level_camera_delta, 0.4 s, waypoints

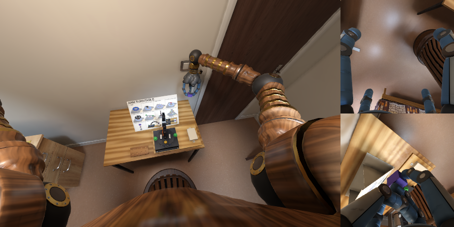R 162 681 640, 1 98 -19, 3 -19 -98, 0, tips 0 33 117, 27 0 184, 0 -6 152, -27 -1 184. L -661 566 -196, 1 100 0, 19 -1 98, 195, tips 0 110 179, 110 0 179, 0 -110 179, -110 0 179. Base. Camera 987, 0 84 55, 100 0 0

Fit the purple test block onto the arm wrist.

R480400470498501500500t500501502i493500497m500492493r507500498 L500499500 B501500500
